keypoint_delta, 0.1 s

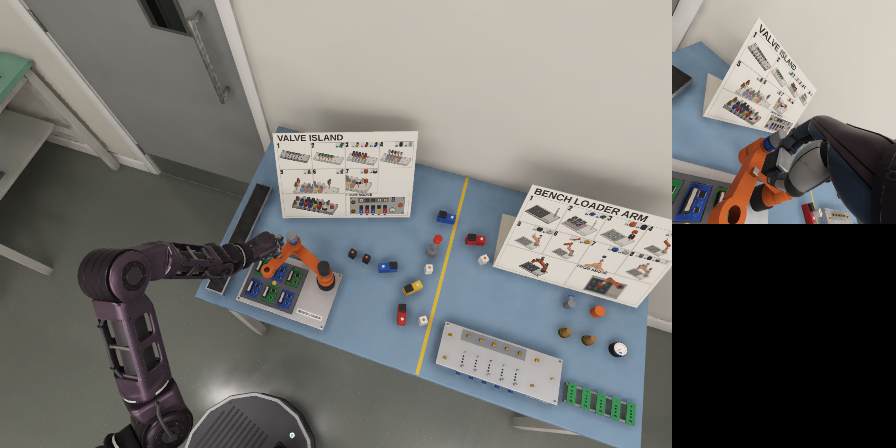R -204 1046 395, 25 97 4, 65 -20 73, 21, tips 13 21 104, 19 54 105, 6 56 105, -9 36 47, -19 35 42. Base. Camera 2076, -3 91 41, 100 3 0

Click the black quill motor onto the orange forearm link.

R506518504510497511492503490t503527490i498486495m498487495r500500500l500500500 B500500500
